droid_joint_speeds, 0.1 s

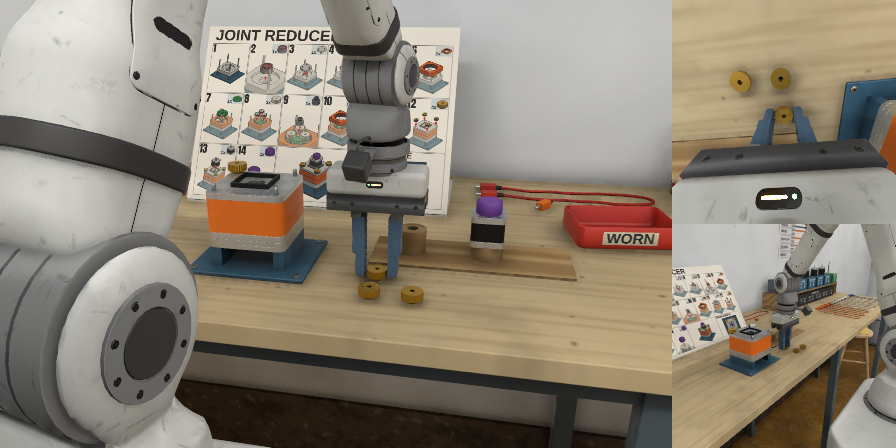R joints 15 21 123 0 37 -14, 470 -109 18, -1 0 -100, 0 100 0, 27. Torso joints 405. Base. Camera -222 -220 334, 91 21 -35, 22 -97 -1

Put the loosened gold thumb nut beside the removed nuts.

[0.00, 0.01, -0.01, 0.00, 0.00, 0.00, 0.68, 0.001, 0.000, 0.000, 0.00]
